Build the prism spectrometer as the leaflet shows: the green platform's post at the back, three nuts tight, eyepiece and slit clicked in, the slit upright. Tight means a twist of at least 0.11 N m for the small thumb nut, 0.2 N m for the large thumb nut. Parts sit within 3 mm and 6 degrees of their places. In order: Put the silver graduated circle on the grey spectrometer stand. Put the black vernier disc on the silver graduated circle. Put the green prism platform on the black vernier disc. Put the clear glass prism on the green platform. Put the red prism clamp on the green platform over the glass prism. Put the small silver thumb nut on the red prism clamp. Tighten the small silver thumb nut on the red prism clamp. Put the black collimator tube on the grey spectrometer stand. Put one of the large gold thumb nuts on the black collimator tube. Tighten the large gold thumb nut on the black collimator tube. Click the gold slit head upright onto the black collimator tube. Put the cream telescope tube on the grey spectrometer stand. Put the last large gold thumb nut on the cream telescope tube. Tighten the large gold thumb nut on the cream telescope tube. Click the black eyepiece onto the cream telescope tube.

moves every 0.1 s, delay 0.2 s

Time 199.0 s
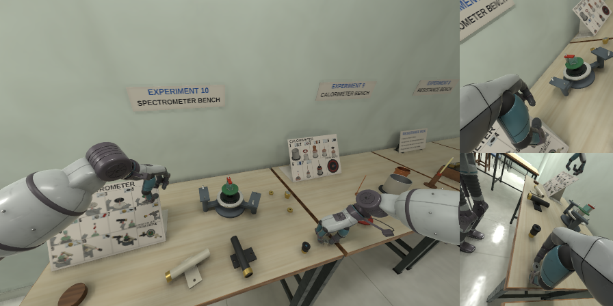C529 R607665354500600500401500511009t522538653i523580655m509554593e665550268 L428608365500600500481500402018t524469633i525414635m509446593e348590260 E491529

Rt500505499i500496499m500500499
Rt501509497i501492497m500499496
Rt501511496i502489497
Rm500500496
Rt501511497m500500496
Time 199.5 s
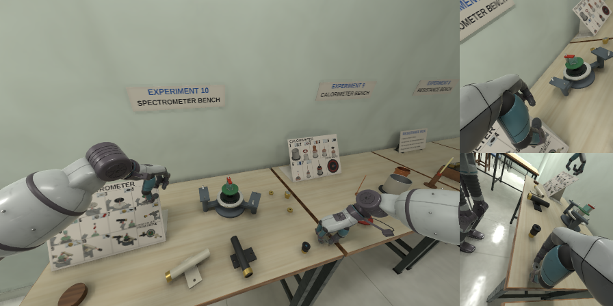C529 R607665354500600500401500511005t522540653i523578654m509553590e665550268 L428608365500600500481500402018t524469633i525414635m509446593e348590260 E491529

R500497500i501489497m500500496
R499493501m500500496
R493484504m500500496
R485476508
R475471515500499500500m500500496
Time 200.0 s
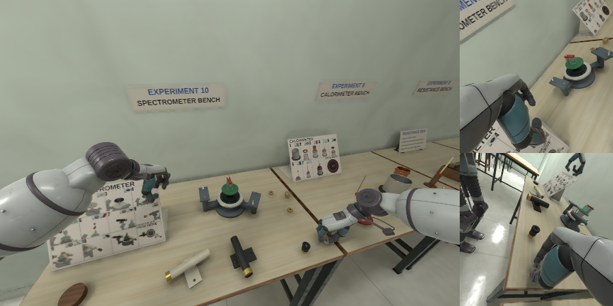C529 R606662355500600500401500511005t522541653i523578654m509554584e666549267 L428608365500600500481500402018t524469633i525414635m509446593e348590260 E491529

R464472521
R458474525500499500500
R456476526500498500500m500502498
R456476527
R456477526500499500500e482490535
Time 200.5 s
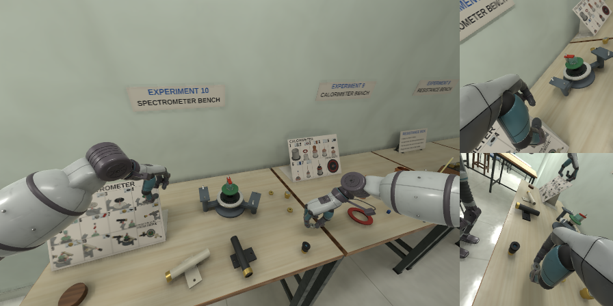C529 R587647366500600500400500509005t522541653i523578654m509554580e661547278 L428608365500600500481500402018t524469633i525414635m509446593e348590260 E491529

R456478526e480489536
R455478526500499500500e478490536 Le498496500
R455480526e476491536
R455479527501499501500e474490535
R455480527501498501500
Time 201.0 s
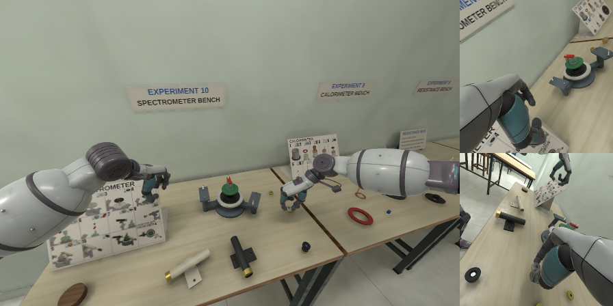C529 R563635380501600499400501507006t522541653i523578654m509556579e650541297 L428607364500600500481500402018t524469633i525414635m509446593e348589260 E491529

R455480527
R455481526500499500500e468491534
R454481527e466489533
R454480527501499500500e465491531
R454481526e464493529
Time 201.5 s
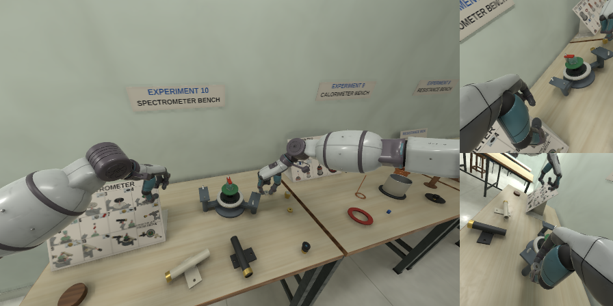C529 R538624394500600499400500504006t522541653i523578654m509556579e633536315 L428607364500600500481500402018t524469633i525414635m509446593e348589260 E491529

R455482527501499500500e462493528
R454483527501499500500e459494527
R454484527501499500500e457496526
R454485527501499500500e456497524
R457493525500499500500e457502522
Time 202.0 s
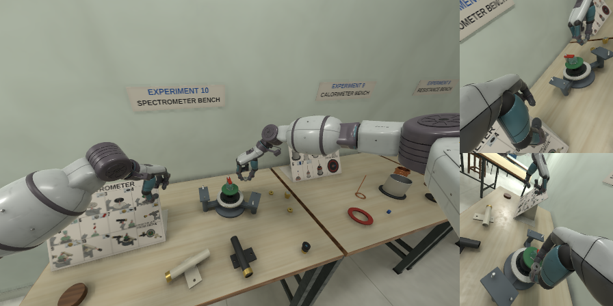C529 R513614409500600500400500502006t522541653i523578654m509556579e611533331 L428607365500600500481500402018t524469633i525414635m509446593e348589260 E491529

R463500522e461505519
R475505515501499500500e474507511
R488506507e487505505
R497505502e496502501
hold
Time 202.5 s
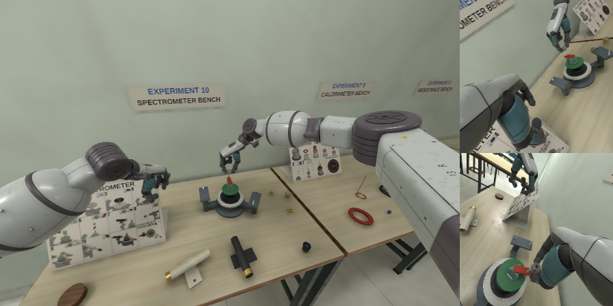C529 R497614418501600499400501500006t522541653i523578654m509556579e594535339 L428607364500600500481500402018t524469633i525414635m509446593e348589260 E491529

hold
hold
hold
hold
hold
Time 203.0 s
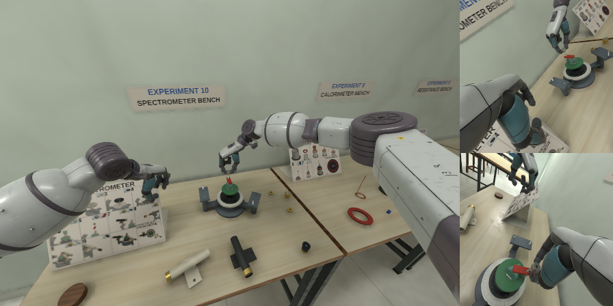C529 R497615418500600500400500501006t522541653i523578654m509556579e593536339 L428608365500600500481500402018t524469633i525414635m509446593e348589260 E491529

R500501498
R500502497
R500503497
R500504497
R500505498
R500505500
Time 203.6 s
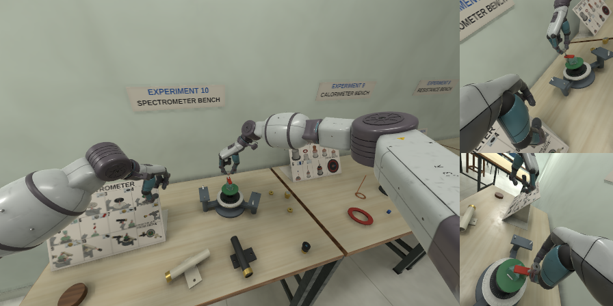C529 R497616417500600500400500501006t522541653i523578654m509556579e594536339 L428607365500600500481500402018t524469633i525414635m509446593e348589260 E491529

R500505501
R500505500
R500505499
R500505500
R500505500
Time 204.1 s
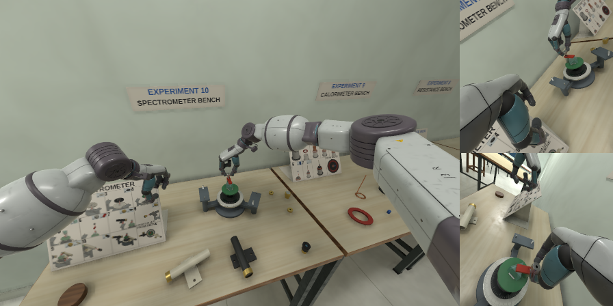C529 R497619417500600500400500501006t522541653i523578654m509556579e594538339 L428608364500600500481500402018t524469633i525414635m509446593e348589260 E491529

R500505500
R500505500
R500504500
R500500500
hold
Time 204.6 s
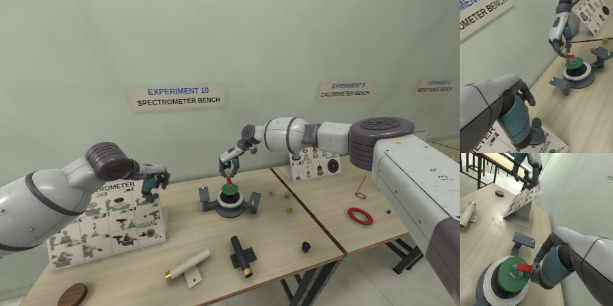C529 R496621417500600500400500501006t521541653i523578654m509556579e594539339 L428607365500600500481500402018t524469633i525414635m509446593e348589260 E491529

R500500500
hold
hold
hold
Rt501507498i501493498m500500501
Rt500499500i500501500m500500502
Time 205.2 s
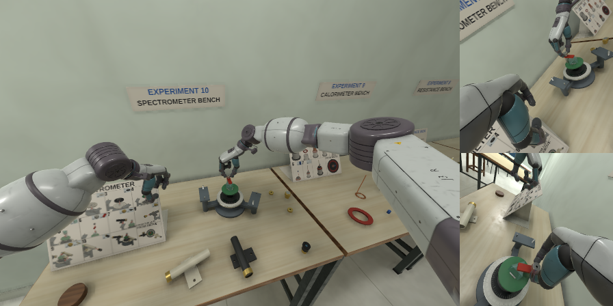C529 R497621417500600500400500501006t521540653i523578654m509556579e594539339 L428607365500600500481500402018t524469633i525414635m509446593e348589260 E491529

Rt499495500i500505500m500500503
Rt495497500i504504500m500500503
Rt489500500i510500500m500500503
Rt485506500i514494500m500500503
Rt487508500i513492500
Rt494509500i506492500m500500502
